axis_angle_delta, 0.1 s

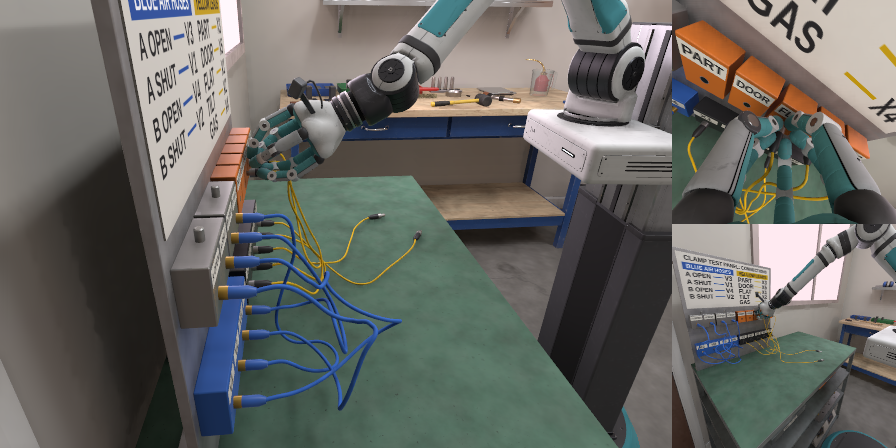R 769 309 291, 87 9 -48, -5 -96 -28, 17, tips 0 -16 147, 15 -5 147, 9 12 146, -11 16 147, -18 -6 147. Base. Camera 638 1001 520, 1 -90 -45, -100 -1 1

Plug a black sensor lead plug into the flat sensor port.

position: 0.4 0.0 0.4; rotation: 0.15 -0.99 0.01 0.3; gripper: 1.7; thumb: 0.0 -0.4 0.0; index: 0.3 -0.1 0.0; middle: 0.1 0.2 0.0; ring: -0.4 -1.9 -1.0; little: 0.6 1.6 -0.9
base: 0.0 0.0 0.0
